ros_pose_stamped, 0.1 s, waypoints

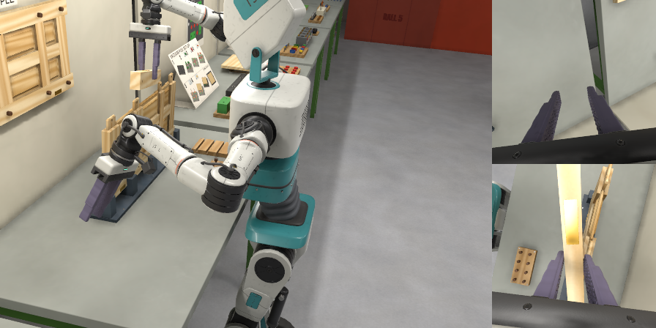R 477 -64 417, -2 23 -97, 100 8 0, 33. L 403 486 213, 39 28 -88, 10 93 34, 47. Base. Camera -203 1496 939, 18 -88 -45, -97 -23 6
right_pose: {position: {x: 0.4774, y: -0.0637, z: 0.4170}, orientation: {x: -0.673, y: -0.730, z: -0.079, w: 0.088}}
right_gripper: {position: 0.0330}
left_pose: {position: {x: 0.4028, y: 0.4856, z: 0.2133}, orientation: {x: 0.085, y: 0.965, z: 0.159, w: 0.189}}
left_gripper: {position: 0.0469}
base: {forward: 0.0000, left: 0.0000, turn_left: 0.000}

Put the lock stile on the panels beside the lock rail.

right_pose: {position: {x: 0.5038, y: -0.0883, z: 0.4270}, orientation: {x: -0.709, y: -0.703, z: -0.035, w: 0.046}}
right_gripper: {position: 0.0004}
left_pose: {position: {x: 0.4016, y: 0.4854, z: 0.2138}, orientation: {x: 0.085, y: 0.965, z: 0.160, w: 0.189}}
base: {forward: -0.0002, left: -0.0001, turn_left: -0.001}
